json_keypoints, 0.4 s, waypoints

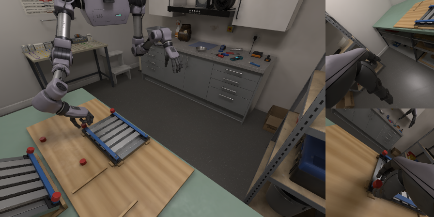R 500 -362 69, 2 0 -100, -13 99 -1, 32, tips 15 23 124, 23 70 125, 5 70 125, -11 40 66, -27 38 59. L 411 260 214, 0 0 -100, -100 0 0, 96, tips 15 12 123, 26 -105 124, 5 -106 125, -16 -106 122, -40 -102 103. Base. Camera 1237 -365 634, -66 45 -60, 55 83 2
{"right": {"points": [498.4, -361.9, 189.2, 503.7, -388.0, 69.4, 496.9, -336.6, 69.1], "thumb": [15.0, 23.3, 124.3], "index": [22.6, 70.4, 125.0], "middle": [5.0, 70.1, 125.2], "ring": [-11.3, 40.5, 66.1], "little": [-27.1, 37.7, 59.4]}, "left": {"points": [410.5, 260.1, 333.9, 352.7, 260.2, 213.8, 468.7, 260.2, 214.0], "thumb": [15.0, 12.0, 123.1], "index": [25.9, -105.4, 124.4], "middle": [5.0, -106.2, 125.3], "ring": [-16.1, -106.3, 121.7], "little": [-39.7, -102.0, 103.2]}, "base": [0.0, 0.0, 0.000]}

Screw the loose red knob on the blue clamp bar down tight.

{"right": {"points": [498.7, -361.2, 188.9, 503.1, -387.7, 69.1, 495.1, -336.3, 68.8], "thumb": [14.6, 23.0, 124.3], "index": [22.6, 70.3, 124.8], "middle": [5.0, 70.0, 125.3], "ring": [-11.4, 40.3, 65.3], "little": [-27.1, 37.7, 59.5]}, "left": {"points": [409.8, 260.1, 333.6, 351.8, 260.1, 213.6, 467.8, 260.1, 213.6], "thumb": [15.0, 11.9, 123.1]}, "base": [-0.1, 0.0, 0.000]}
